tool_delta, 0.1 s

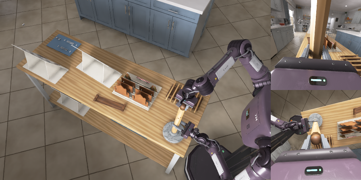R 265 1076 571, -1 100 0, -80 -1 60, 34. L 259 1332 580, -81 0 59, 59 0 81, 38. Base. Camera 2375, -2 84 54, 100 2 0

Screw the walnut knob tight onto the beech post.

R500501502500501549494 L494499499500499501490 B500500500
